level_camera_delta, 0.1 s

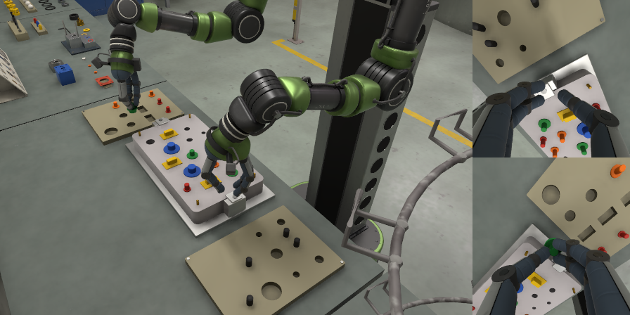R -294 558 921, 0 100 0, 9 0 100, 2, tips 0 -10 146, 12 11 147, -12 9 147. L -14 574 598, 1 100 0, -100 1 0, 17, tips 0 18 145, 12 -17 147, -12 -16 147. Base. Camera 668, 0 64 77, 100 0 0

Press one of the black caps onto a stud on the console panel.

R529501456499500500498t500504499i500496499m500498500 L560501473500483500501t500500500i500500500m500499500 B500500500
